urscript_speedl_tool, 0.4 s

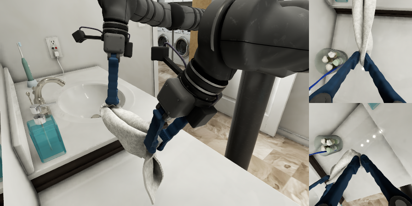R -120 221 439, -11 94 -32, -18 30 94, 3. L -6 252 293, -43 87 22, 77 23 60, 5. Camera 1301, -1 47 88, 100 3 0

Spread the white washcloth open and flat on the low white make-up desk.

speedl(in_tool([-0.101, 0.026, -0.160, -0.28, -0.14, 0.17]), a=5) # right
rq_move(255) # right
speedl(in_tool([0.071, 0.139, 0.059, -0.18, 0.53, -0.12]), a=5) # left
rq_move(255) # left
